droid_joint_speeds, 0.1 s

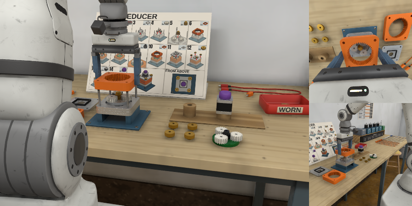R joints -6 13 115 0 52 6, 499 48 116, 0 0 -100, 0 100 0, 97. Torso joints 405. Base. Camera -222 -220 334, 91 21 -35, 22 -97 -1

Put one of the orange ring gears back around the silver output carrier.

[0.00, 0.03, 0.03, 0.00, -0.06, -0.01, 0.16, 0.000, 0.000, 0.000, 0.00]
